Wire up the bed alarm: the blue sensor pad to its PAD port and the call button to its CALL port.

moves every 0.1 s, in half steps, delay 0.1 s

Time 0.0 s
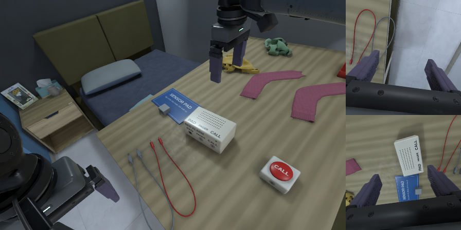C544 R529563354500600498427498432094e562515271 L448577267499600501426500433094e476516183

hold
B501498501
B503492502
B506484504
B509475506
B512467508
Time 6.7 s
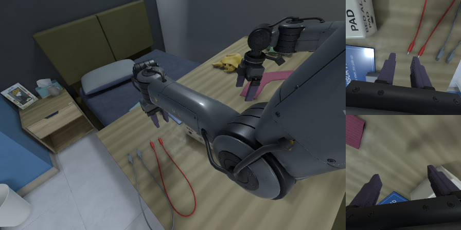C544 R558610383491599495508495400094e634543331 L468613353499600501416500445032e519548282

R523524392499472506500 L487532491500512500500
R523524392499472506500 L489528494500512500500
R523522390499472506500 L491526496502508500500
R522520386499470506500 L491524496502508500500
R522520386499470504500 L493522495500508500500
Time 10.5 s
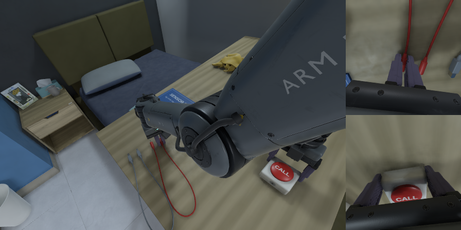C544 R572636314486598486565498424085e649542361 L462640350500600501408500460011e508543286

L538464463500520500500
L563480437500532500500
L582492424500540500500
L586496423500542500500
L587496421498544500500
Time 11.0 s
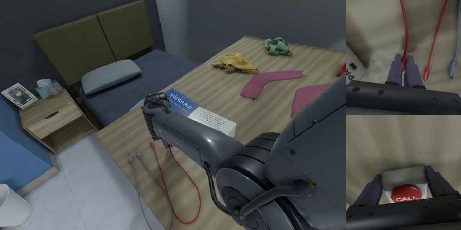C544 R572636314486598486565498424085e649542361 L474632339499600502402500481011e520550268

L587496419498544498500
L588500423498542498500
L587502427500542500500
L589504432500542500500
L593504432500542498500
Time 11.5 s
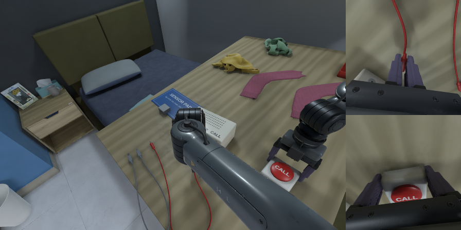C544 R572636315486598486565498424085e649542361 L497631319500600502402499522011e532550242

L593506439500540498500
L593508441500540500500
L595508443500542500500
L595508443500540500500
L591508442498538498500
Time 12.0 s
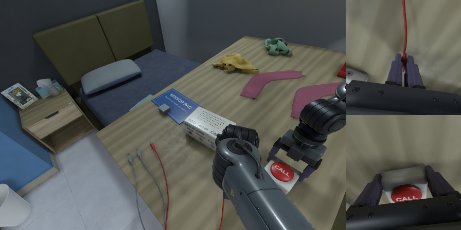C544 R572636314486598486565498424085e649542361 L523633303500600502418499558011e524542221

L584508445498534498500
L566512466500524500500
L542516492500512500500
L523510507
L515502509
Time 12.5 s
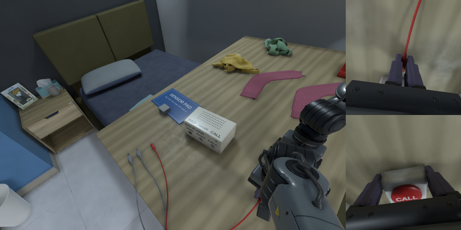C544 R572636314486598486565498424085e649542361 L542636293501600501436500577011e514538219

L511500508
L509500508
L505498505
hold
L500500500
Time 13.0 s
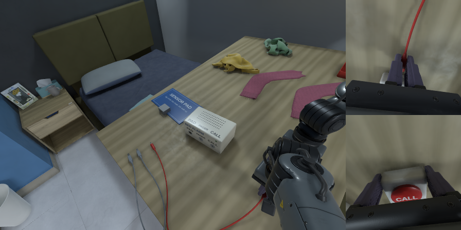C544 R572636315486598486565498424085e649542361 L545636295501600501436500577011e515539221

hold
hold
L501502504
L505504507502502500500
L506504509
L506502509
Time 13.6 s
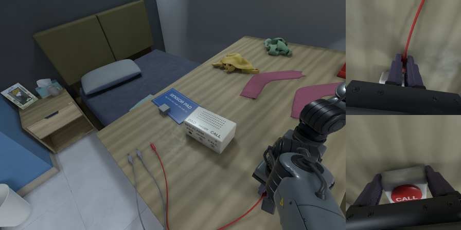C544 R572636314486598486565498424085e649542361 L546637296501600501437500578011e515540222

L506502509
L509502508
L509500506
L509500506
L511500508
